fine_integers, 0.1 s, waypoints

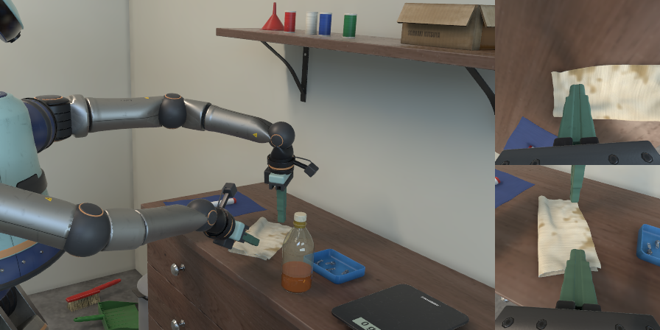R 521 292 38, 36 76 -53, 91 -42 1, 0. L 570 432 52, 3 18 -98, -18 -97 -18, 0. Camera 727 -935 581, -17 95 -28, 98 19 3
52139,29190,3803,-20017,-12852,-11131,0,57032,43209,5195,-29456,2710,-239,0

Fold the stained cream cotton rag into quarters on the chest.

49899,30066,4121,-19632,-13982,-10160,0,55906,36670,5810,-30633,2732,-83,48
